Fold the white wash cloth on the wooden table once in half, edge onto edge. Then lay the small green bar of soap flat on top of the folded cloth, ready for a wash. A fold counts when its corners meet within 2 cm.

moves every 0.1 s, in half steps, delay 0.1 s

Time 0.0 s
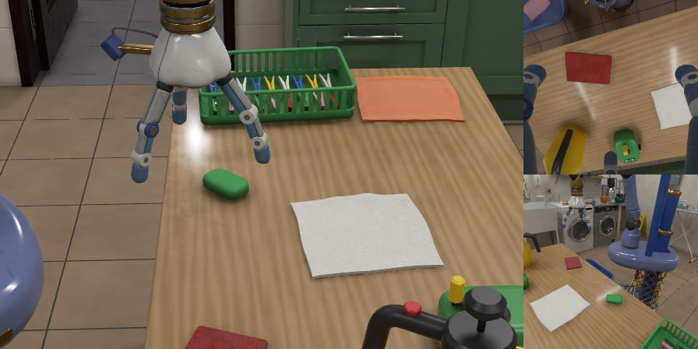C531 R481627475499600500568500573142t500418647i571541647m429541647e401554482

hold
R509504511500506500500t500506500i495497500m505497500
R524512527500516500500t500512500i490494500m510494500
R540520542500526500500t500511500i490494500m510494500
R551530553500534500500t500509499i491495499m509495499
R557536560502538499500t500506500i491495500m509495500
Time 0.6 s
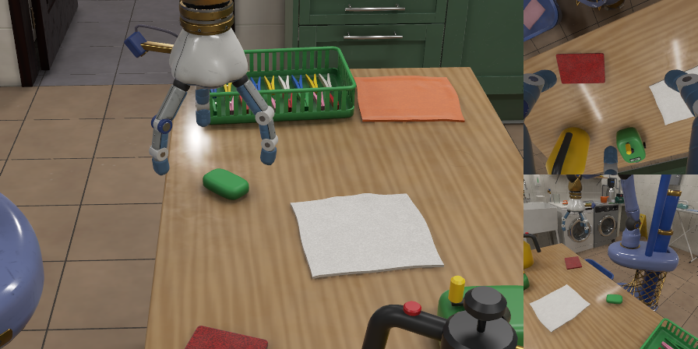C531 R490632485499600500582501557118t500433647i558533647m442533647e409557482

R557542560502540499500t500505500i490495500m510495500
R554546559500538497500t500506500i490494500m510494500
R557550560500538497500t500507500i490494500m510494500
R557552560502538499500t500508500i490494500m510494500
R555554558502540499500t500508500i490494500m510494500
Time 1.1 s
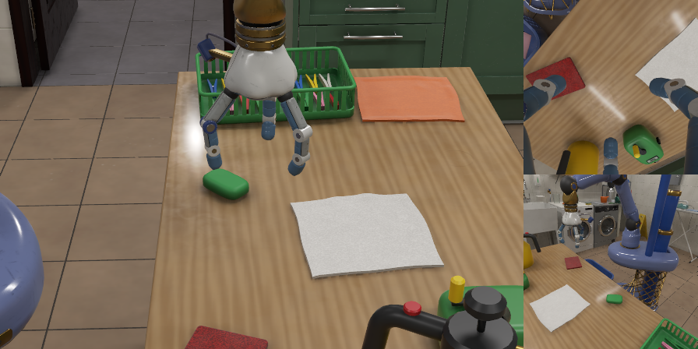C531 R504644499499600500596501528091t500442647i544525647m456525647e425566487

R552558558500540497500t500508500i490494500m510494500
R552560558500538497500t500508500i490494500m510494500
R553562555502538499500t500508500i495497500m505497500
R550564552502536499500t500511500i495497500m505497500
R545564549500534497500t500512500i496498500m504498500
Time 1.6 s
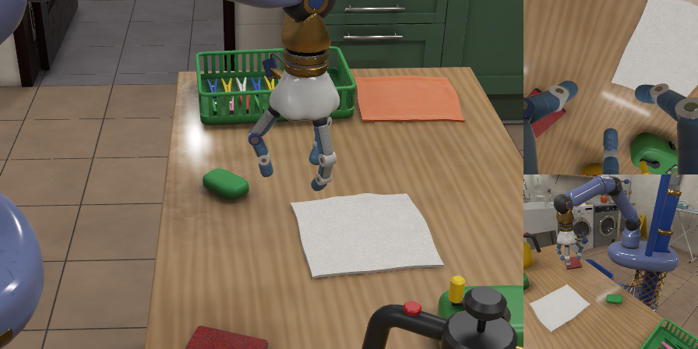C531 R518660514498600500600501493064t500455647i533519647m467519647e441580496

R540562542500532497500t500505500i498499500m502499500
R536558538500528497500t500507499i489494497m511493497
R534556532500524497500t500503500i499500500m501499500
R530552530502522499500t500505499i496497499m504498499
R524548527502520499500t500502500i504502501m496503501
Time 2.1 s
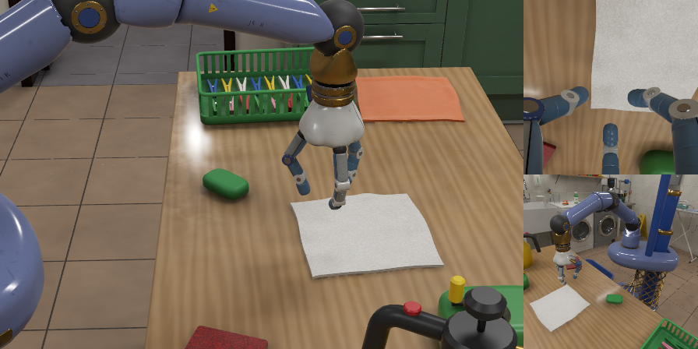C531 R527675524499600500595501468048t500465646i526515646m474515646e450596503

R518534519500514497500t500501500
hold
hold
hold
R500500500
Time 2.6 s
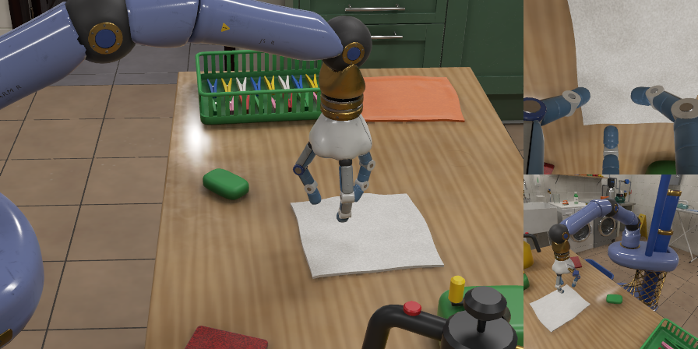C531 R529680526500600500593500462051t500466646i529517647m471517647e452600505

hold
R498504501
R496522501
R493542501
R496554501500498500500
R496554501
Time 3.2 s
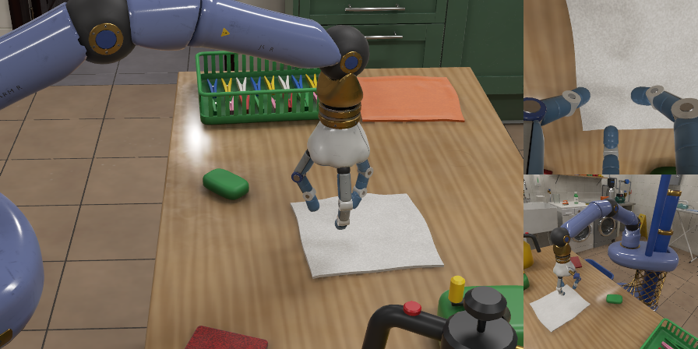C531 R528687526500600500593500463051t500466646i529517647m471517647e453602506

R497546500
R499536498
R500526500
R500518500
hold
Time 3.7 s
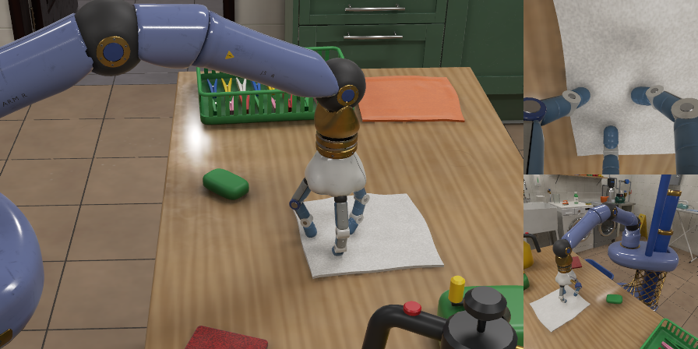C531 R528695526500600500593500463051t500466646i529517646m471517646e454605506

hold
R484508493t500496501i503502501m497502501
R466506487i504503501m496502501
R449506479t500495501m495501501
R443506477t500494501i503502500m494501501
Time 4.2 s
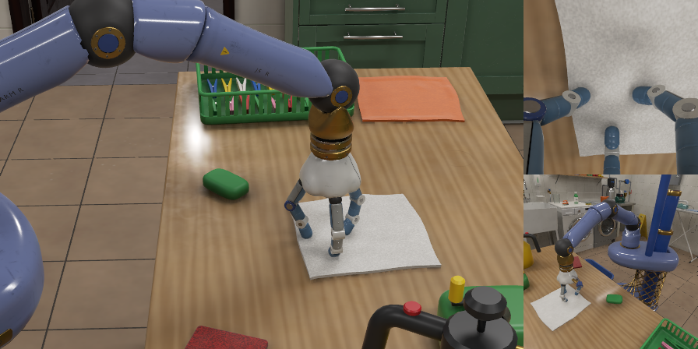C531 R522695524501600500593499463054t500466646i531518647m471519646e451597504

R445506477i503502500
R449506479t500494501m494500501
R456506481t500494501
R463502486t500494501i503502501
R482480500t500494501m494500501
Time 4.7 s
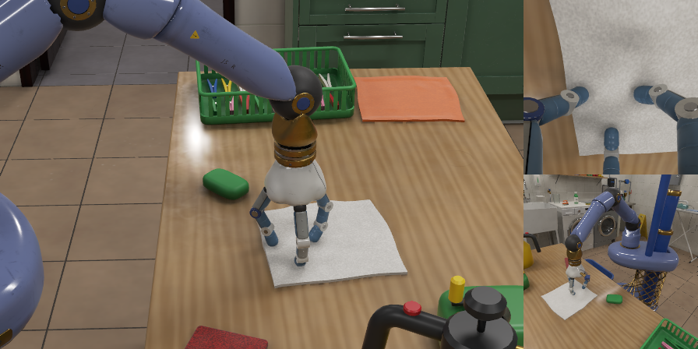C531 R511695519501600500593499463057t500464646i532518646m468518646e445587502

R498454517
R510436538t500499500i499500500m499500500
R516436554t500506498i493496498m508497498
R519448562t500503500i498499500m503500500
R519460562t500504499i496497499m505499499
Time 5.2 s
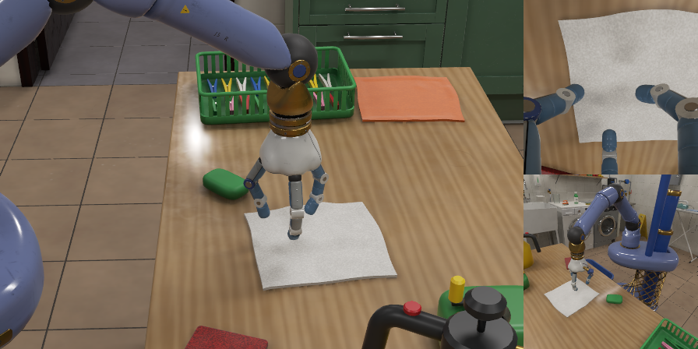C531 R513682528500600500593500463057t500462646i531518646m468517646e443585506

R520472559t500500501i502501501m499501501
R520482556
R519488554
R515492547i501501500
R508498529
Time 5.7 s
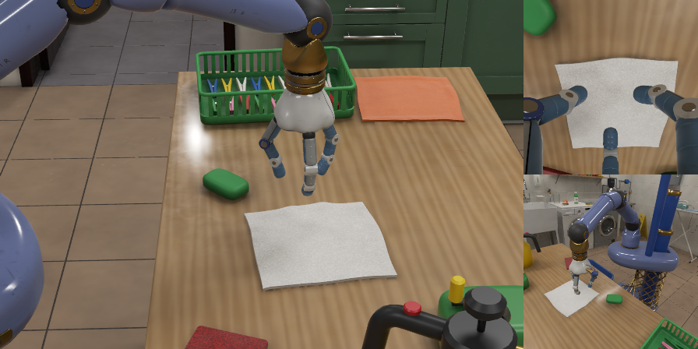C531 R518676544500600500593500463058t500463647i532518647m468518647e446593513

R503500510
hold
hold
R497522513
R493546523500498500500
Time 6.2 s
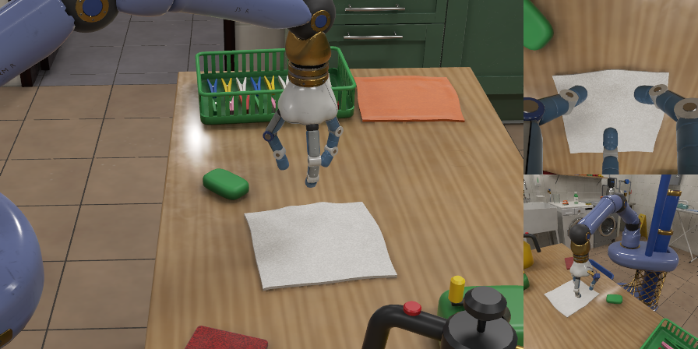C531 R518678546500600500593500463058t500463647i532519647m468518647e446595515

R493560526
R492560519500498500500
R495556512
R497548505
R500534500
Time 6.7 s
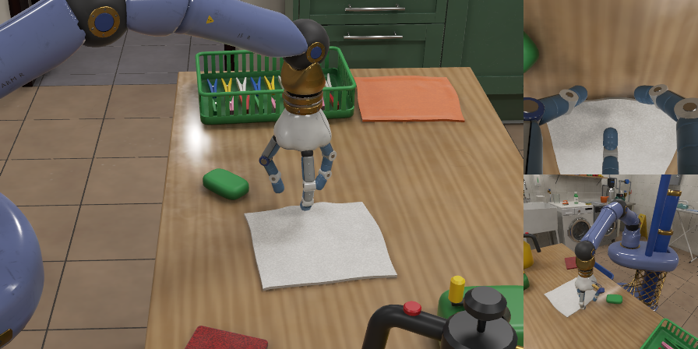C531 R517693551500600499593500464058t500463647i532519647m468518647e448601518

R500522500
R500512500
Rm500501500
hold
hold
R500504497t500506500i495497500m504499501
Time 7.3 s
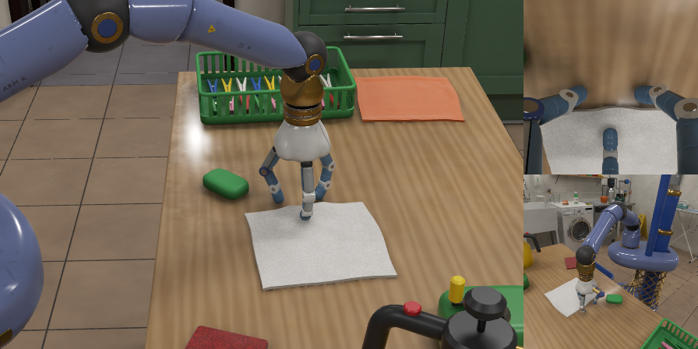C531 R517695551500600499593499464058t500463647i532519647m468518646e449603519

R501504494
R501504494t500506500i495497500m504498501
R501504494t500506500i495497500m504498501
R501506494t500506500i495497500m504498501
R501506494t500506500i495497500m504498501
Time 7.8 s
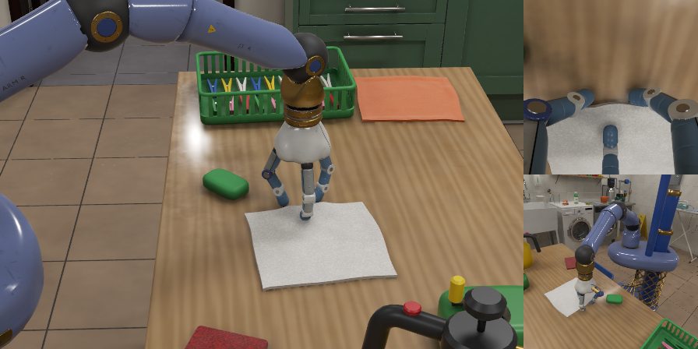C531 R517695549500600499593499464040t500474647i524514647m474515646e449602518

R501504494t500506500i495497500m504498501
R501506494t500506500i495497500m504498501
R501506494t500506500i495497500m504498501
R501506494t500506500i495497500m504498501
R501506494t500506500i495497500m504498501
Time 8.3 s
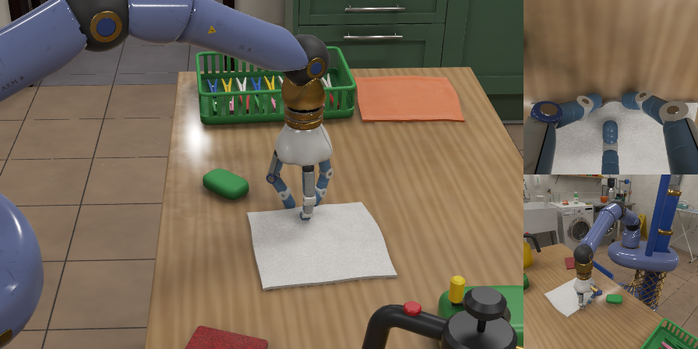C531 R518695547500600499593499464025t500482647i518510647m479511646e449602517

R501506494t500506500i495497500m504499501
R501506494t500506499i495497499m504499500
R501506494t500506499i495497499m504499500
R501504494t500506500i495497500m504499501
R501504494m503499501
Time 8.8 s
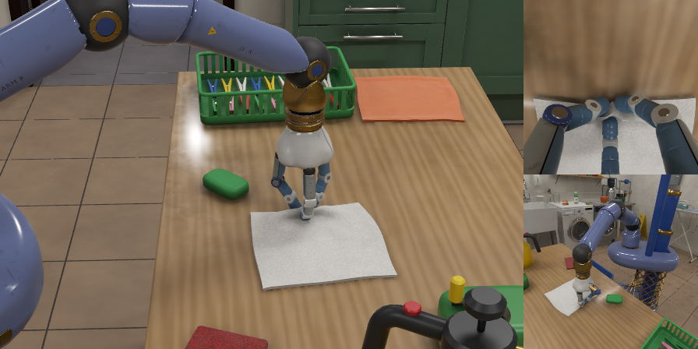C531 R518695546500600499593500464011t500491647i511507647m485508646e449601516

R501504494t500505500i495497500m503499501
R501506494t500507499i494496499m504499501
R502506493t500503499i493496499
Ri492495498m501500500
R501508494t500514492i484491490m512493493
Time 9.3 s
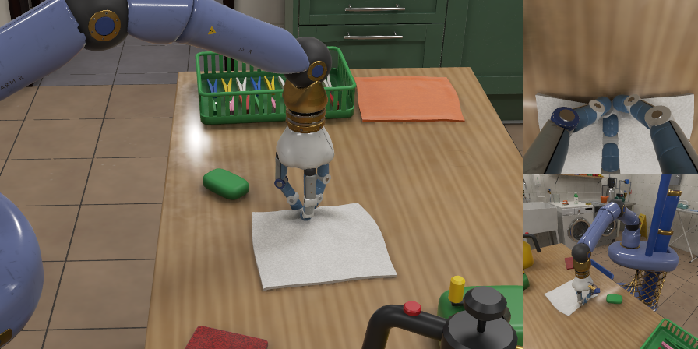C531 R518695545500600500593500464007t500491649i509504649m487507647e449601515

R499508496501500502500t500524486i474486480m523487484
R499502493508500501500t500531480i467482470m530482476
R501496492515500503500m529482477
R502490490525502505500t500528481
R501484489533502506500
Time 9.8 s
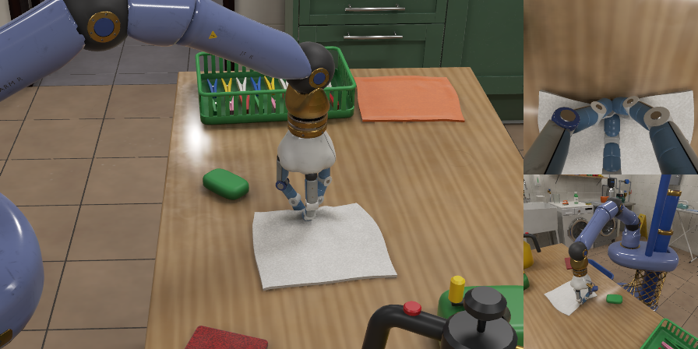C531 R518694544498599514593507464001t500494647i506504647m490508645e450599509

R501480486536502506500i470482473
R502478483538504505500
R503480485538504505500
R502480483538502505500
R502482483538502505500
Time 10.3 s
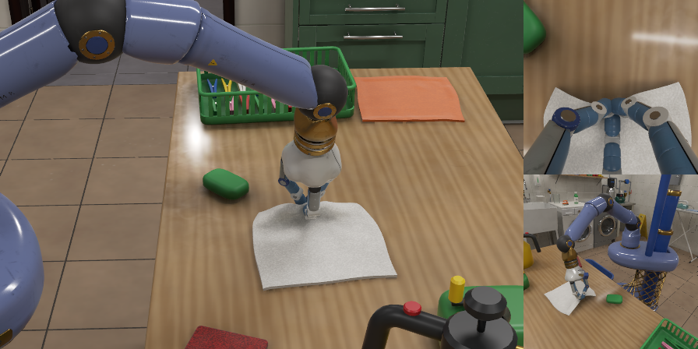C531 R518689541495591542592521466001t500494647i506503646m490508645e452596491

R503482482538504505500
R503484482535502505500m527482478
R503484482532502505500
R502486483531502503500
R502488483530502502500
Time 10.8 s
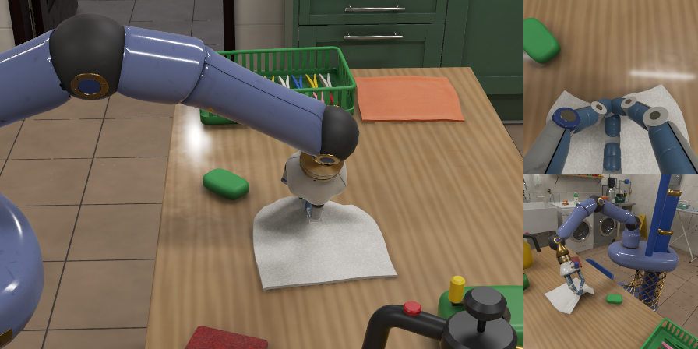C531 R519684537494572569590535472000t500494647i506503646m491508645e454601475

R502488483528502503500
R503488485524502504500
R501494492514502501500
R500498497
R500500500503500500500
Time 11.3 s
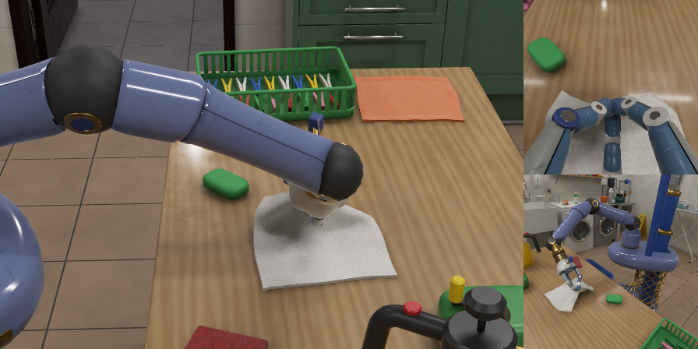C531 R520682535494562578589539476000t500494647i506503646m491508645e454605467

hold
hold
hold
hold
R499492496510500500500
R500484490520500502500
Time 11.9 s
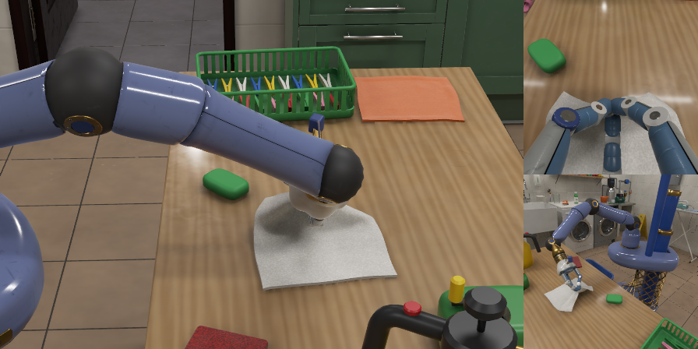C531 R520682535494561579589540477000t500494647i506503646m491508645e454606466

R503482475529500504500
R507486458534500503500
R513498427533502502500
R517512406524500501500
R516528402510500500500
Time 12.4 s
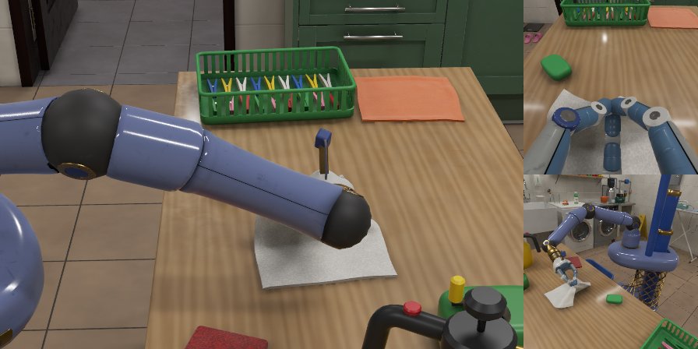C531 R522679521493537592588546488000t500494648i506503646m491508644e454619455

R514540413494500499500
R509538436484500500500
R506532457479500499500
R504522473480500498500
R503514485484500500500
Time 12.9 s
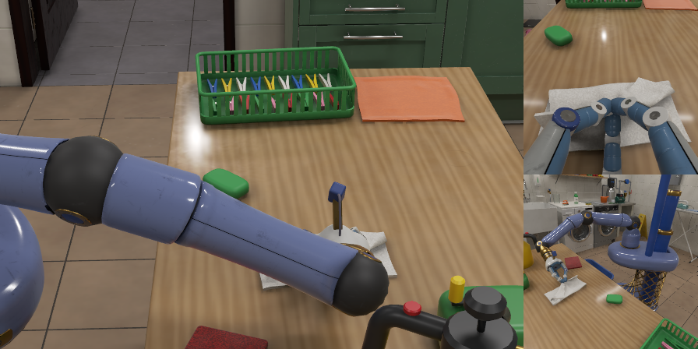C531 R524688505494548588588544482000t500494647i506503646m491508644e454624453

R501506494492500499500
hold
R500500500
hold
R500500500498500501500
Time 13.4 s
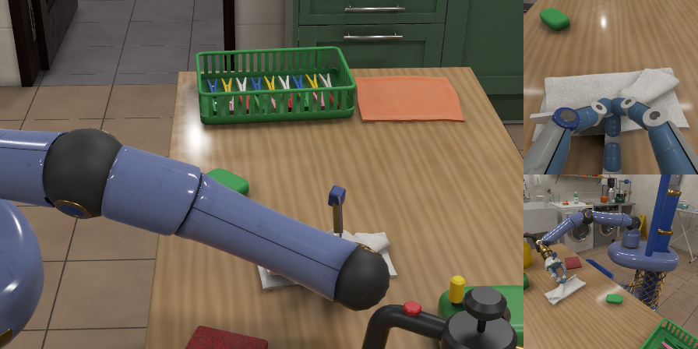C531 R525689504494551586588543481000t500494647i506503646m491508645e455623454

hold
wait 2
Rt500527481m526482479
Rt500519487i478488482m520486486
Rt500503495i494497494m506493496
Rt500491499i506504500m496499502
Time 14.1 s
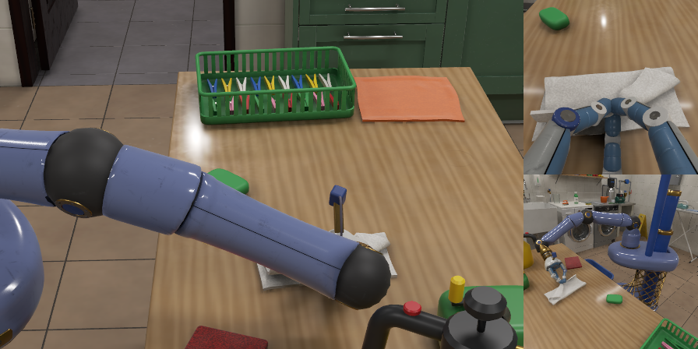C531 R525689504494552585588543480001t500494647i506503646m491508645e455623454

Rt500491499i508506500m495501502
Rt500492500i508507502m495501502
Ri505504501
Rt500499500i501501500m499500500
R500498500499500498500t500499500i501501500m499501500
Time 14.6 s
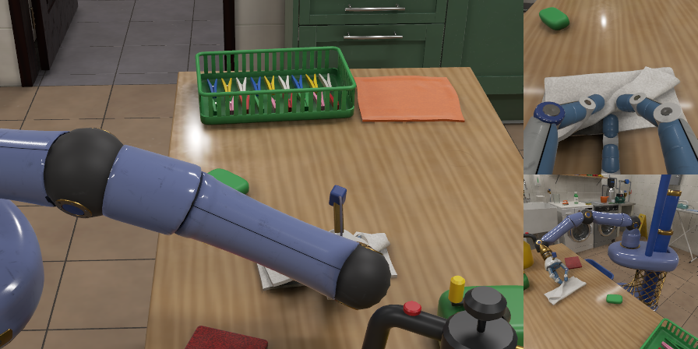C531 R525689504494552585588543480018t500483646i515509647m486508647e455623454

R499492508486498499500
R499484514473498499500t500497500i503501500m497502500
R498486517466498497500
R499494514463498496500i503501500
R499498511461496496500t500498500i502502500m498501500
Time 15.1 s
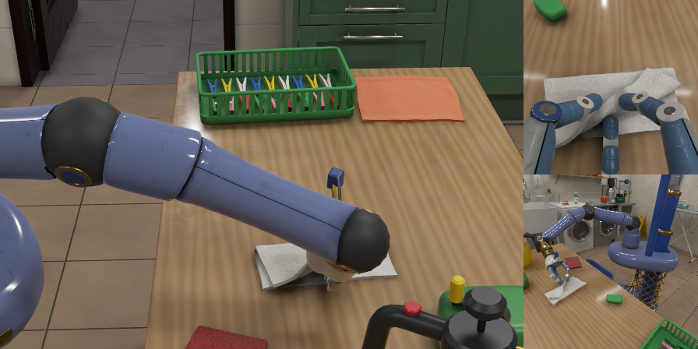C531 R524688507494569572589536473024t500480646i517509646m483510647e454611460

R500498510461496496500t500497500i503502500m497502500
R499498508462496495500t500496500i503502500m497502500
R498500510462496495500
R499500508461498496500t500497500i503502500m497502500
R501498507461498496500t500497500
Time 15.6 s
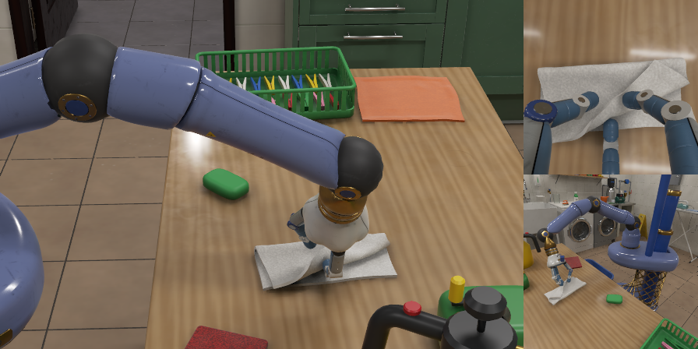C531 R524689508495590543591522466032t500475646i521512646m479512647e453600474

R500496503462496495500t500497500i503502500m496502500
R498496501462496495500t500497500
R500490500465498495500t500496500i504502500m496502500
R500484500469498494500m498501500
R498476501476498496500t500494500i506503500m494503500
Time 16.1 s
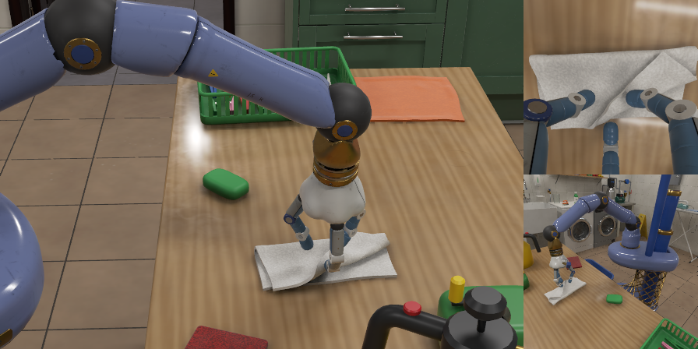C531 R524687507498599516593508464042t500471646i525514646m475515647e451593488

R497472503483498498500t500495500i505503500
R498480501
R498492501497500500500
hold
hold
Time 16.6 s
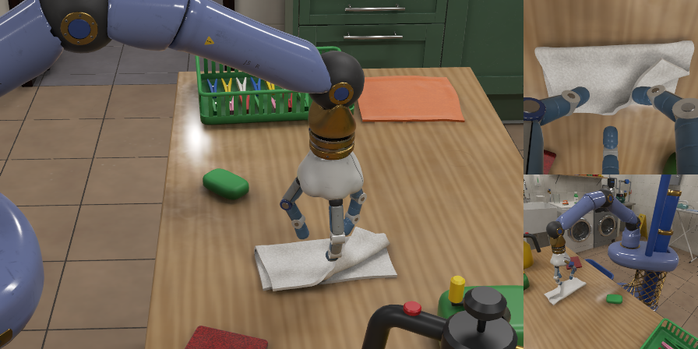C531 R524683508499600506593503464054t500465646i530517646m470517647e449591492

R500500500
hold
hold
hold
R485490520497498500500t500494500i505503500m495503500
R469478541497496500500t500488500i510506500m490506500
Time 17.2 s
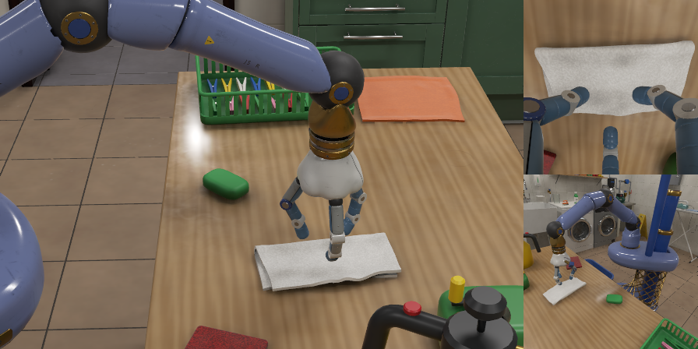C531 R522682510499600505594502465060t500462646i533519647m467519647e449590492

R456468560499494498500t500484500i514508500m486508500
R448468569499492498500
R441472577498492501500
R441476579498492501500
R441486579498494501500
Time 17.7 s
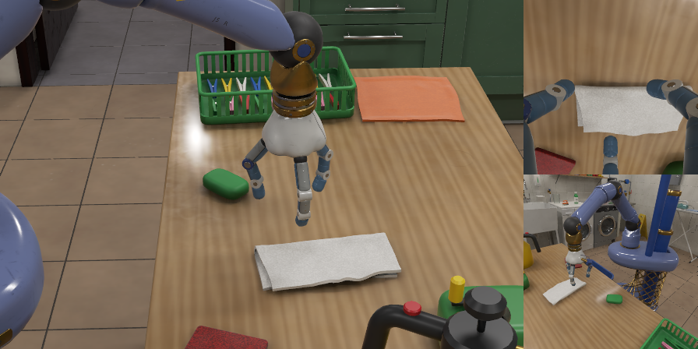C531 R508675529500600503596501471088t500448646i545526647m455526647e439579500

R439492581497494500500
R442498578497494500500
R446502573498494501500
R449506565498494501500
R454508561498494501500
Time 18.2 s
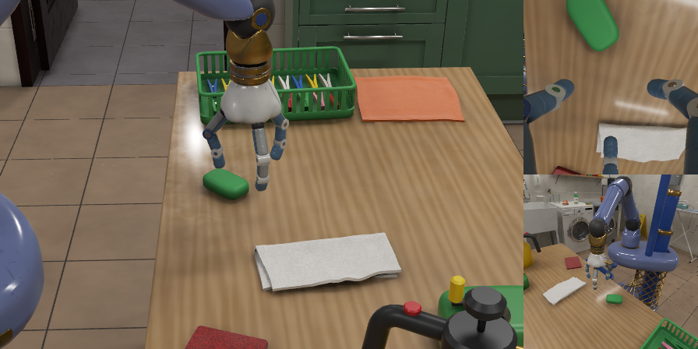C531 R495675547500600501597500476088t500448646i545526647m455526647e432575509

R456510557
R461512553500496500500
R464514548500496500500
R469514541500496500500
R482508525
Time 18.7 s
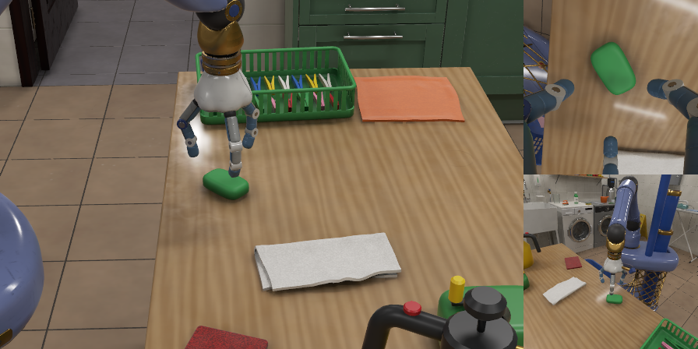C531 R485678560500600500598500480088t500448646i545526647m455526647e429575516

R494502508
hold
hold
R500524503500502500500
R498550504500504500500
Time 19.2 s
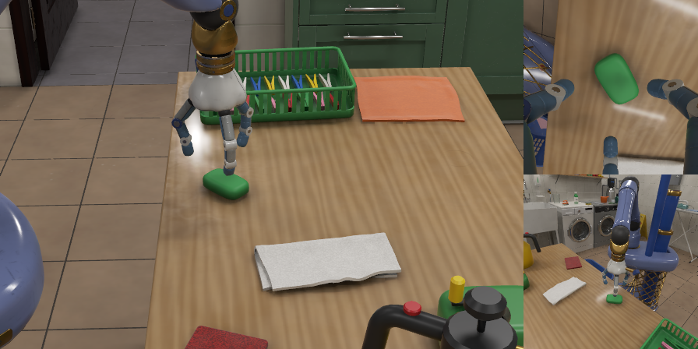C531 R484680562500600500598500479088t500448646i545526647m455526647e430576517

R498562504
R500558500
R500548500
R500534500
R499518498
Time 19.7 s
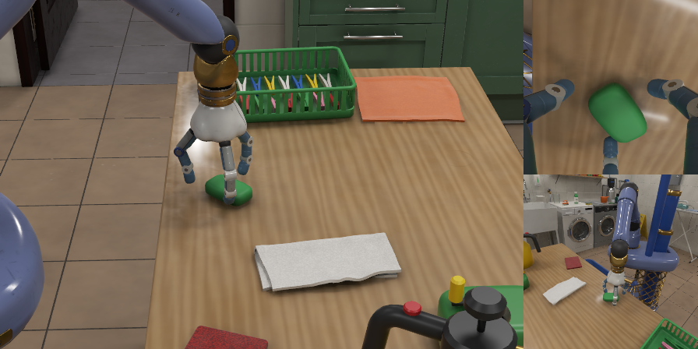C531 R484695562500600500598500478088t500448646i545526647m454526647e434582520

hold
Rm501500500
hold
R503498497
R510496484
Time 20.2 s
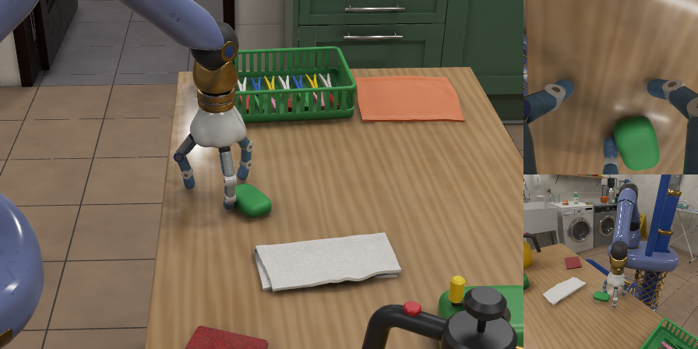C531 R484695562500600500598500478088t500448646i545526647m455526647e434582520

R517496470500498500500
R523498465
R526500468
R524502473500498500500
R519502479
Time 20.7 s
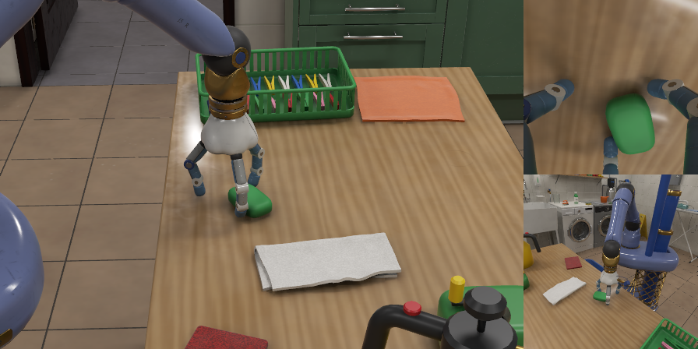C531 R490695554500600500598500480088t500448646i545526647m455526647e437583516

R511500488
hold
hold
R500500500
R502500499500502500500
R503500495500510500500
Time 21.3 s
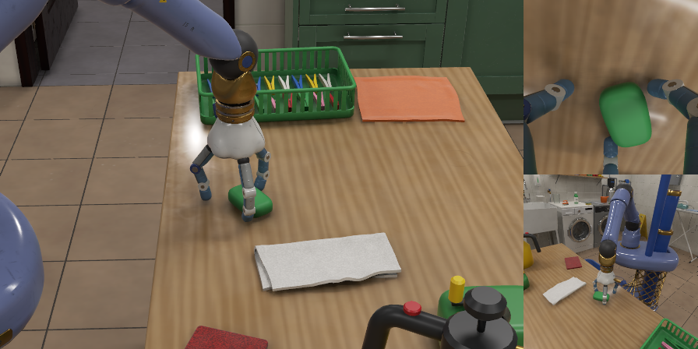C531 R491695553500600500598500479088t500448646i545526647m455526647e437583515

R508500491500518500500
R511500488500522500500
R511500488500522500500
R508500491500520500500
R505500491500516500500
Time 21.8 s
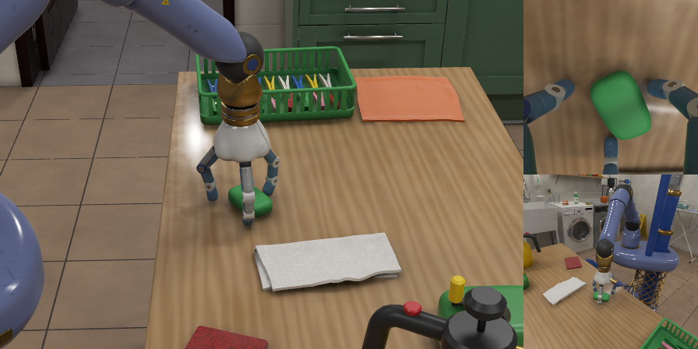C531 R494695550500600500593500462088t500448646i545526647m455526647e438584515

R503498495500510500500
hold
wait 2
Rt500505500i496497500m504498500
hold
Rt500505500i496498500m504498500
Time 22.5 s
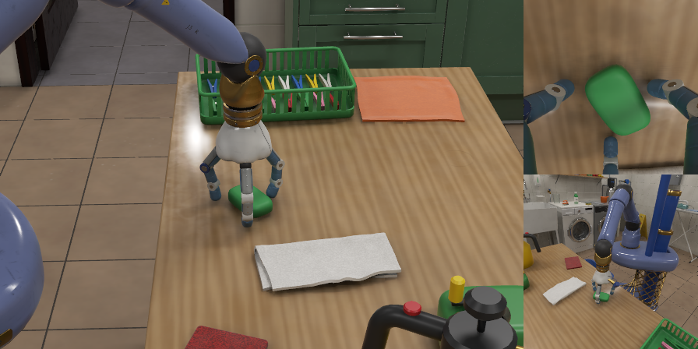C531 R494695549500600500591500458082t500452646i542524647m457525647e438583515

Rt500505500i495498500m504498500
Rt500505500i496498500m504497500
Rt500505500i496497500m504497500
Rt500505500i496497500m504497500
Rt500505500i496498500m505498500
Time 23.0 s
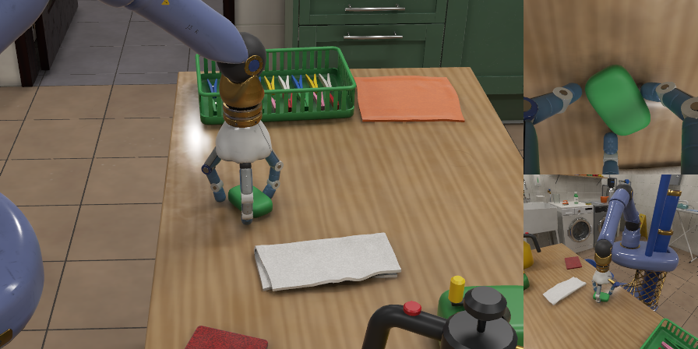C531 R494695549500600500591500458070t500458646i538522647m462522647e438583515

Rt500505500i496498500m505498500
Rt500505500i495498500m505498500
Rt500499500i501500500m505497500
Rt500499500i501500500m505497500
Rt500504499i496497499m503498499
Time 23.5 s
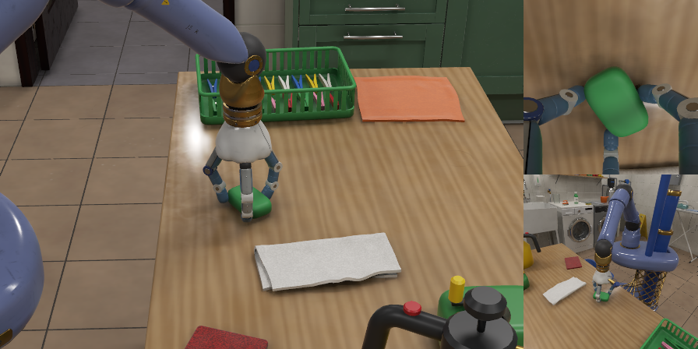C531 R494695549500600500591500458062t500461647i536521647m469518647e438583515

Rt500510498i488493497m509495497
Rt500514496i482490495m515492494
Rt500513496i481489494m517491494
R500492500m516493495
R500476500i480488494m515495495
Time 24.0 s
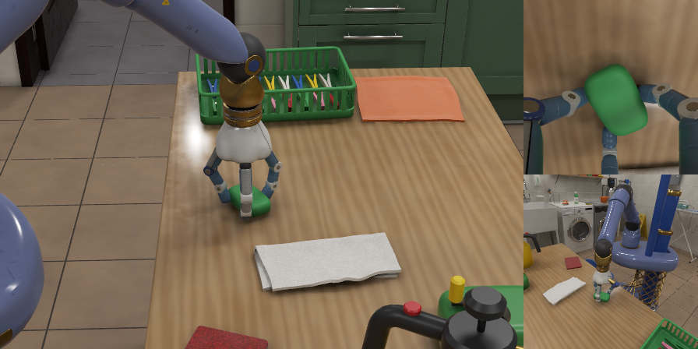C531 R494695549500600500591500458054t500467645i535520646m471514646e438583515

R499460498t500509498i481489495m515498496
R499450498i481489494m515500496
R500458500
R500476500
Rm515501496
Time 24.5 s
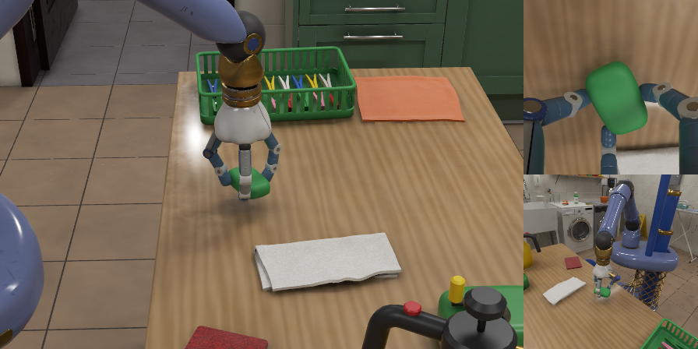C531 R494685549500600500591500458052t500469645i536520647m473513645e434579513

hold
hold
R507492489500490500500
R516486479500480500500i479489494m515501496
R523482468500472500500
